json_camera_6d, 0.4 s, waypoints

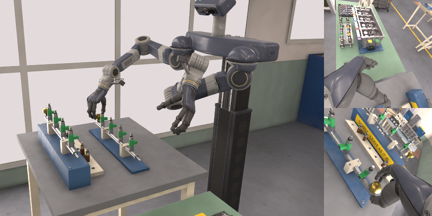R -325 37 1641, -4 95 31, -56 24 -80, 43, tips 15 18 124, 24 75 125, 7 76 125, -10 41 66, -21 39 59. L 17 34 1121, -76 65 11, -42 -61 67, 96, tips 15 12 123, 21 -106 124, 4 -106 125, -13 -107 122, -28 -104 102. Base. Camera 647, 4 -95 -31
{"right": {"position": [-0.325, 0.037, 1.641], "rotation": [0.829, 0.209, -0.519, -0.558, 0.237, -0.795], "gripper": 0.043, "thumb": [0.015, 0.018, 0.124], "index": [0.024, 0.075, 0.125], "middle": [0.007, 0.076, 0.125], "ring": [-0.010, 0.041, 0.066], "little": [-0.021, 0.039, 0.059]}, "left": {"position": [0.017, 0.034, 1.121], "rotation": [-0.500, -0.455, -0.737, -0.424, -0.614, 0.666], "gripper": 0.096, "thumb": [0.015, 0.012, 0.123], "index": [0.021, -0.106, 0.124], "middle": [0.004, -0.106, 0.125], "ring": [-0.013, -0.107, 0.122], "little": [-0.028, -0.104, 0.102]}, "base": [0.000, 0.000, 0.000]}

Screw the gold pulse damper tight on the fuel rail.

{"right": {"position": [-0.326, 0.036, 1.642], "rotation": [0.997, 0.059, -0.045, -0.061, 0.309, -0.949], "gripper": 0.043, "thumb": [0.015, 0.018, 0.124], "index": [0.024, 0.076, 0.125], "middle": [0.007, 0.076, 0.125], "ring": [-0.010, 0.041, 0.066], "little": [-0.021, 0.039, 0.059]}, "left": {"position": [0.017, 0.034, 1.122], "rotation": [-0.499, -0.455, -0.738, -0.424, -0.614, 0.666], "gripper": 0.096, "thumb": [0.015, 0.012, 0.123], "index": [0.021, -0.106, 0.124], "middle": [0.004, -0.106, 0.125], "ring": [-0.013, -0.107, 0.122], "little": [-0.028, -0.104, 0.102]}, "base": [0.000, 0.000, 0.000]}
